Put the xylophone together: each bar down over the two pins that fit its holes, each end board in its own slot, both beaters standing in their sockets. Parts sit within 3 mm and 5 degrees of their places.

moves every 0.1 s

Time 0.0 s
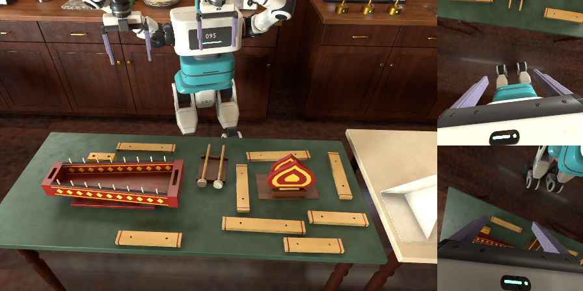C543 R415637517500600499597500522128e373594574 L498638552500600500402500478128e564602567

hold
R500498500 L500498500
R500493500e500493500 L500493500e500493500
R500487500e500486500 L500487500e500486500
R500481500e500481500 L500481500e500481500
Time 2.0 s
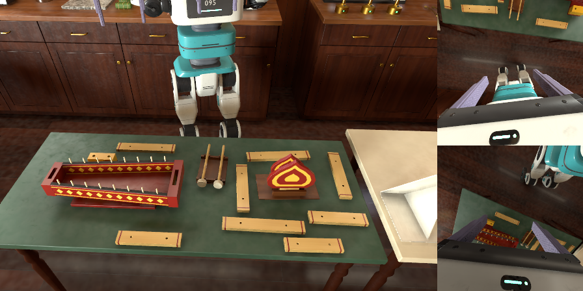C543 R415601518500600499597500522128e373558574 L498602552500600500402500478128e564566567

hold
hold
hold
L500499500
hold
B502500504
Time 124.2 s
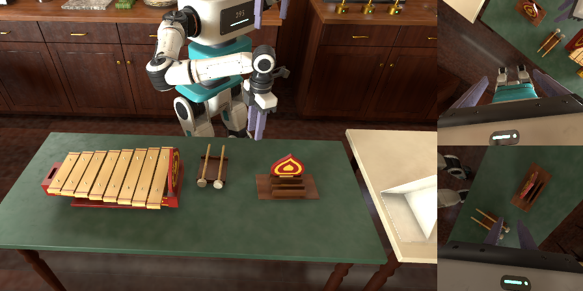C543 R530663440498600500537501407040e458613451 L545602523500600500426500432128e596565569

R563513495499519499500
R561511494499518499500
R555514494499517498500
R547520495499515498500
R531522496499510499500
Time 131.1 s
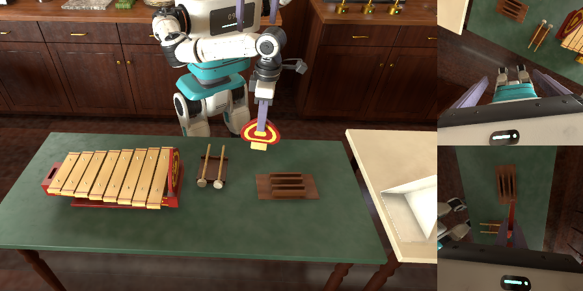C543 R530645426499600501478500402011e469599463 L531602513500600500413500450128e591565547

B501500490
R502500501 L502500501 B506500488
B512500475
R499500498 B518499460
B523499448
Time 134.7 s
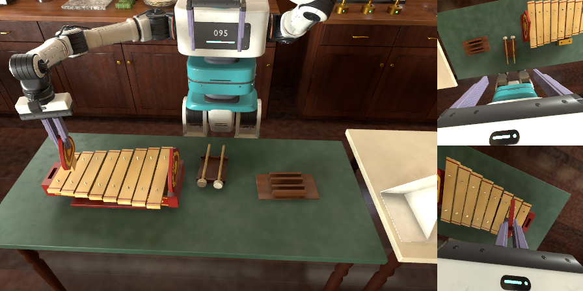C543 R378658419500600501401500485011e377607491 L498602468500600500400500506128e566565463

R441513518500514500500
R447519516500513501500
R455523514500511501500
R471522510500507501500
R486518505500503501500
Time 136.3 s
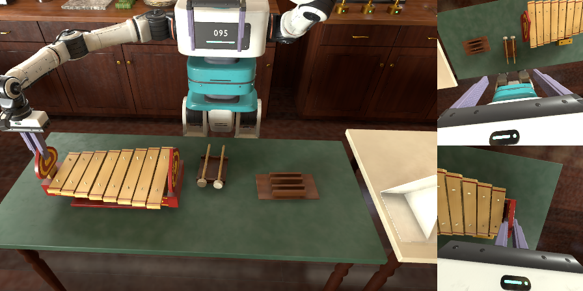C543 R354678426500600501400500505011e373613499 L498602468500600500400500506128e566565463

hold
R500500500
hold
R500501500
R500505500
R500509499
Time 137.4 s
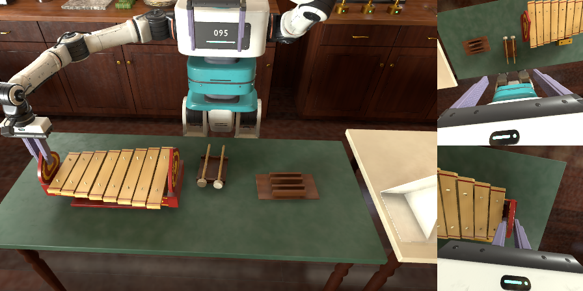C543 R355683425500600501400500505030e373615498 L498602468500600500400500506128e566565463

hold
hold
R500497500
R499488500
R499477500
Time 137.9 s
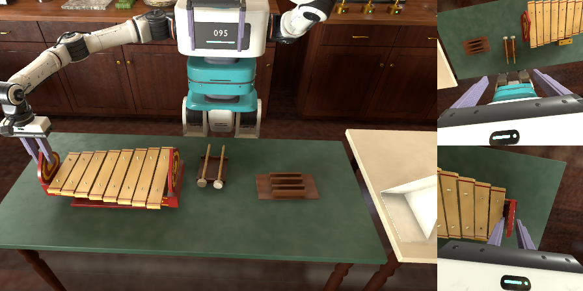C543 R355681425500600501400500505031e373614498 L498602468500600500400500506128e566565463

R498464500
R498457500
R502462500
R509473501501500500500
R524484503503501500500
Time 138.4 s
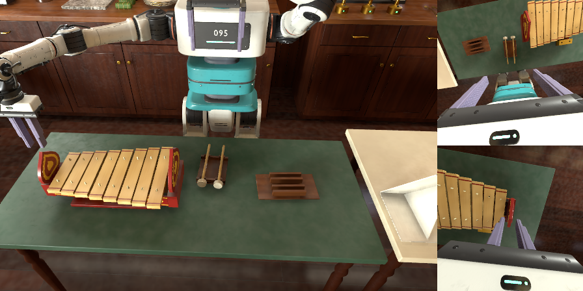C543 R356662425500600501400500504031e373608497 L498602468500600500400500506128e566565463

R539492506504501500504e499497503
R552499509505501499500e499498503
R560502511506501499500
R565504510507501499497
R566504509507501498500
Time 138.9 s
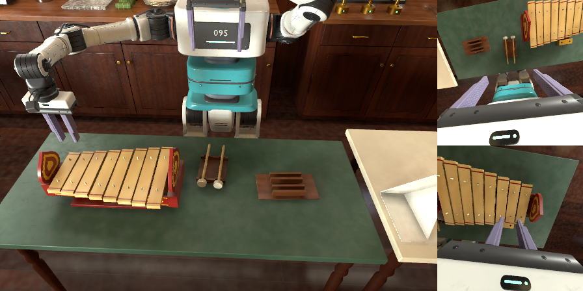C543 R384661430500599511400499506035e374608497 L498602468500600500400500506128e566565463

R566505511507501498500
R565506512507501499500e510500482
R564505513506501499500e511496481
R563504514506501498500e514494480 Le500500500
R563504514507501498500e519496475
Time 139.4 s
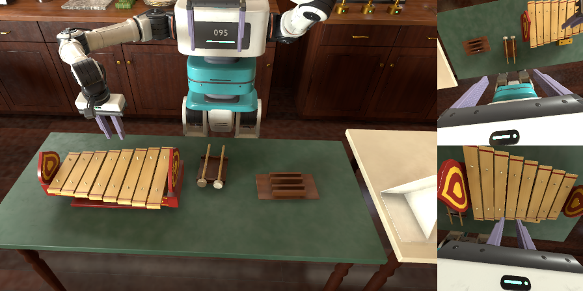C543 R415663436501598521400499508033e380607488 L498602468500600500400500506128e566565463

R564503512507501498500e522493474
R564504511506501498505e525493473
R563504512506501499500e529497472
R563504514506501499500
R564503515506502499500
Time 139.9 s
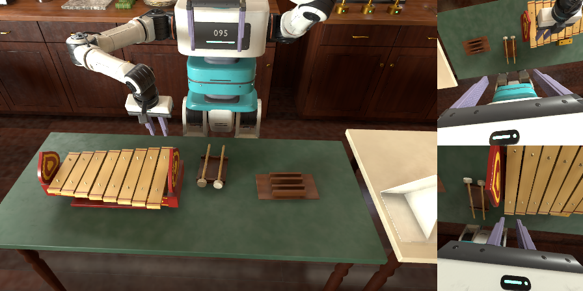C543 R453665444503594533400499510036e395605472 L498602468500600500400500506128e566565463

R565502512506502498500
R565502509506501498500
R562508510506501499500
R558518512506501499500
R550533512505501499500
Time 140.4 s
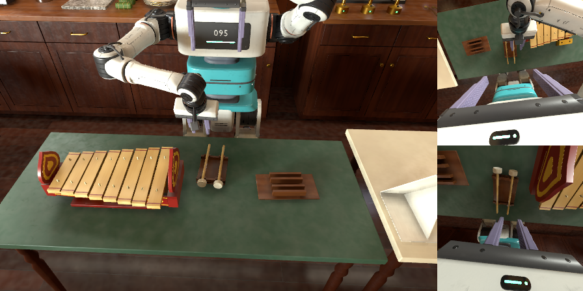C543 R487670451504590544401499512038e419610460 L498602468500600500400500506128e566565463

R541546510503501499503
R528553506502501499500
R516552503
R506542500
R501528498499500499495
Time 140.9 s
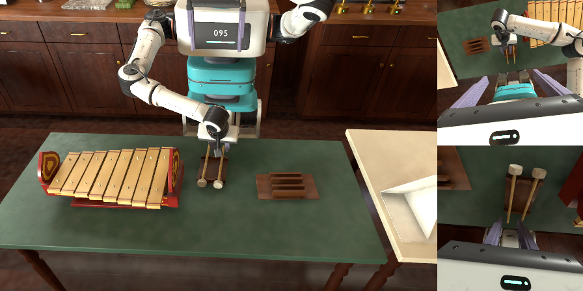C543 R501695455505587548401499513041e432624458 L498602468500600500400500506128e566565463

R499514498
hold
R500501500500500500505
R500500500500500500500
hold
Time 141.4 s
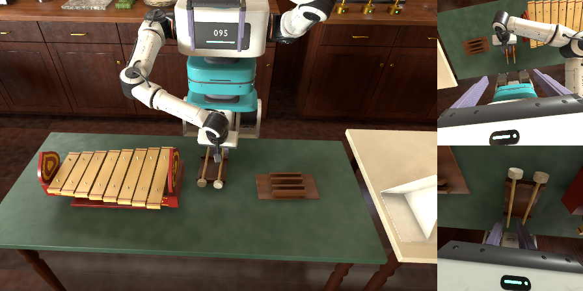C543 R501699454506588548401500513036e433626459 L498602468500600500400500506128e566565463

hold
R501510500
R503521500500499500500
R503530500
R501532499
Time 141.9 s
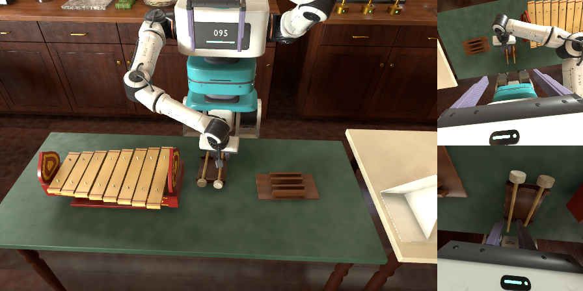C543 R502706454505587548401499512036e435629460 L498602468500600500400500506128e566565463

R500527499
R501518499
R501509499
hold
hold
R500500500500500500464
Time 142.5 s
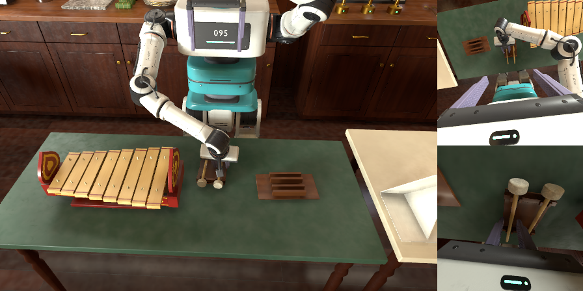C543 R502715454505588548401500512036e438634461 L498602468500600500400500506128e566565463

hold
hold
hold
hold
hold
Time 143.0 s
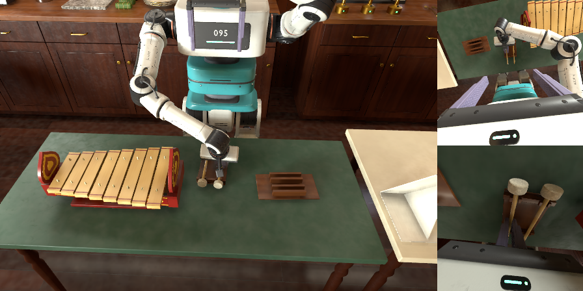C543 R502715454505588548401500512008e438634461 L498602468500600500400500506128e566565463

R500498500
R499489500
R499479500
R499474500
R499476500
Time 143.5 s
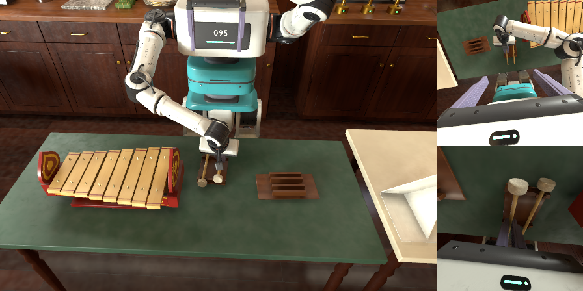C543 R502707454505588548401500512008e435630460 L498602468500600500400500506128e566565463

R500486500
hold
R500500500500500500500
hold
R500500500
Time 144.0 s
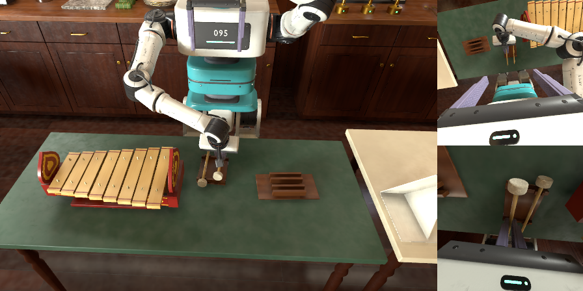C543 R502704454505588548401500512008e435628459 L498602468500600500400500506128e566565463

R500498500
R501488499
R501474498
R499458498
R497446499498499499500
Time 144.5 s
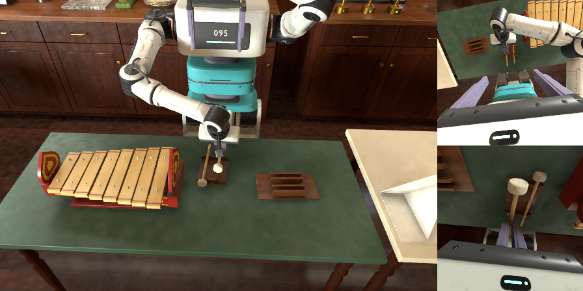C543 R502690453506588547401500512008e433623458 L498602468500600500400500506128e566565463

R487442500495496497500
R475446500491494496500
R461460499486491494500
R451476499483489492500
R447491498482488491500
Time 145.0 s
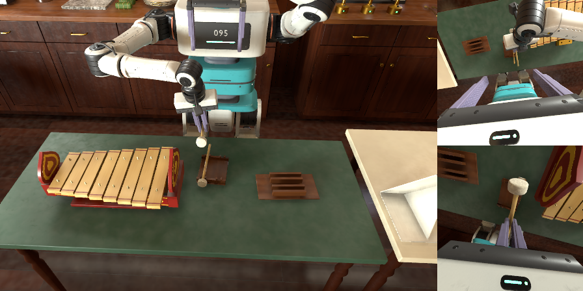C543 R486669453510596527401511498008e410608463 L498602468500600500400499506128e566565463

R447500498481488491500
R448504501481488491500
R449504503480488491500
R450503503480488491500
R450502502481488491500
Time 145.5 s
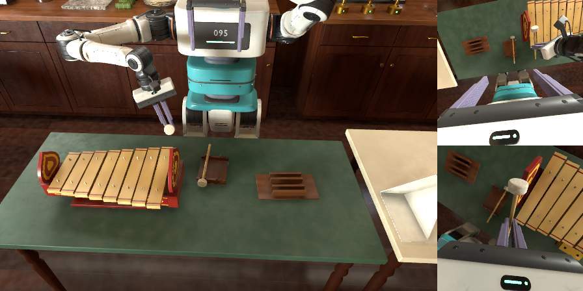C543 R455669453528596491409523466008e375611495 L498602468500600500400500506128e566565463

R450501502481488491500
R451501502481488491500
R451501503481488491500
R451500502481489492500
R452498500482490492500e505490560
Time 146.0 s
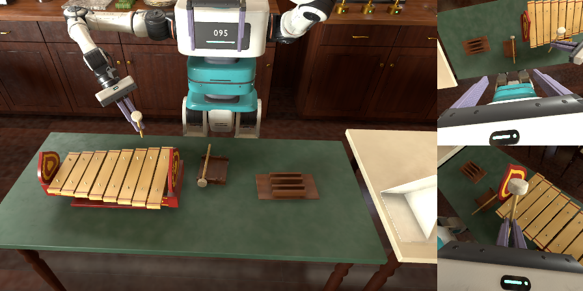C543 R429670454548582468423521439008e365606541 L498602468500600500400500506128e566565463

R453498499482490492500e508497544
R454498499482489492500e507501531
R455499503481488492500e505506521
R456502505480488492500e503510511 Le500499500
R456508505481489492500e500511497
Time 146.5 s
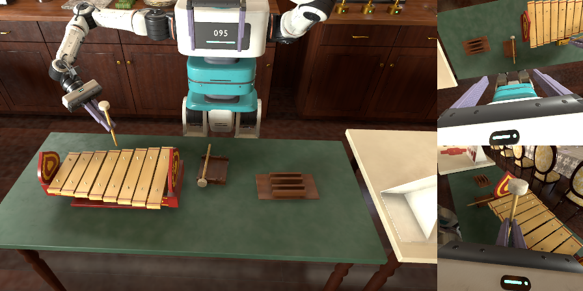C543 R403670455568558454440507420008e368608557 L498602468500600500400500506128e566565463

R463514505485491494500
R477518503491495497500
R490515501495498499500
R498508500498499500500
R500502500
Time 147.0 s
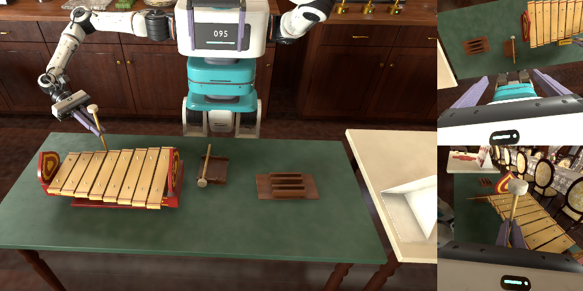C543 R395676456574548453446500416008e366611552 L498602468500600500400500506128e566565463

hold
hold
R501507501
R501514503500499499500
R500515503
R499512502
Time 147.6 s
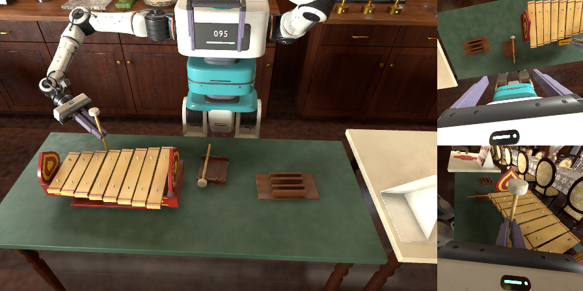C543 R395681457575548453447500415008e366611550 L498602468500600500400500506128e566565463

R499507501
hold
hold
hold
R500508500
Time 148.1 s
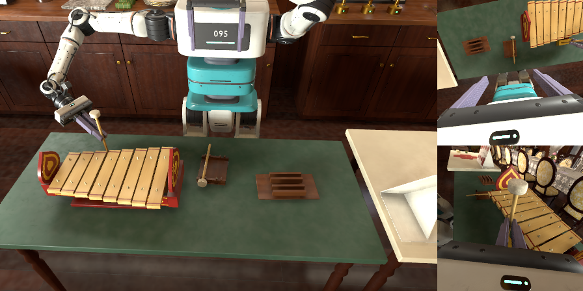C543 R394683457574548453447500415008e366611549 L498602468500600500400500506128e566565463

R500515500
R500517500
R500515500500500500524e498497487
R500509500
hold
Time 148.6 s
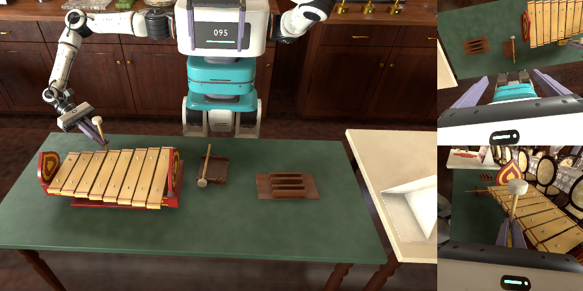C543 R395690457575547453447500415008e365610543 L498602468500600500400500506128e566565463

hold
hold
hold
R498499501
R491494506
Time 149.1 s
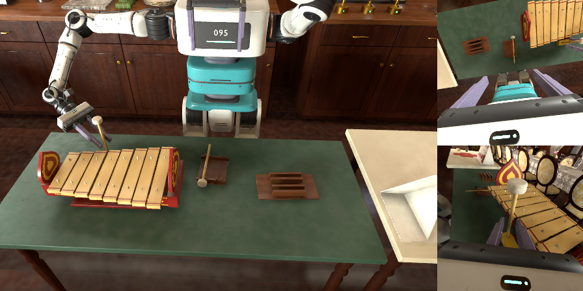C543 R394689458575548454447500415032e365611543 L498602468500600500400500506128e566565463

R482487512
R477472516
R476458518
R479446514
R484440509
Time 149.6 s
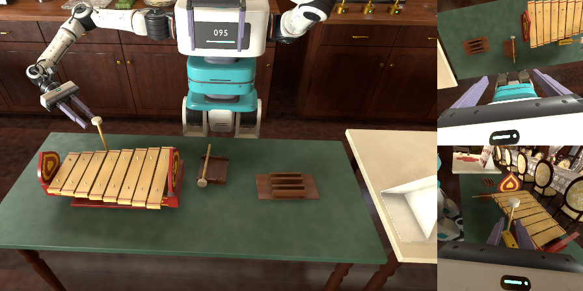C543 R382668466574548453447500415032e367608555 L498602468500600500400500506128e566565463

R488437507
R490437507501500499500
R495440507502501500500
R502446506504503502500e505496512
R514463502509505503500e506496513
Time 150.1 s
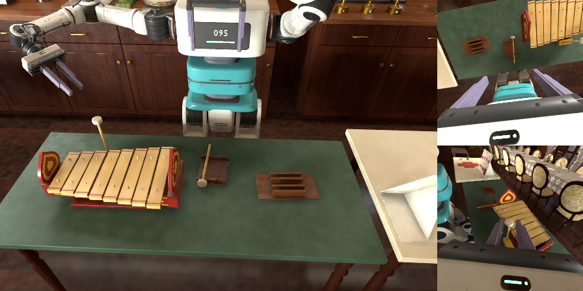C543 R379639469572552453444502417032e370605564 L498602468500600500400500506128e566565463

R526482497513507505500
R538502493516509507500
R548517490518511508500
R552527490519512508500
R552532490520512508504e493490482
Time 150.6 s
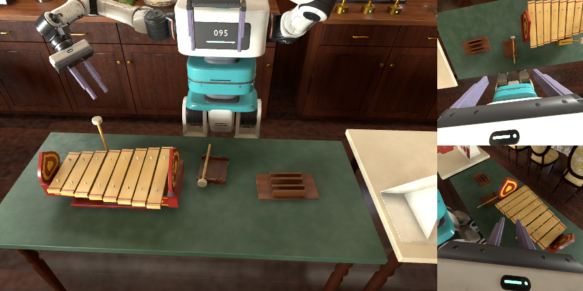C543 R403644465553577463427518434032e372599567 L498602468500600500400500506128e566565463

R552533491520512509500e487497468
R552531493519511509500e484504454
R551530493519511508500e483518436
R550530492519512508505
R550529493519513508500
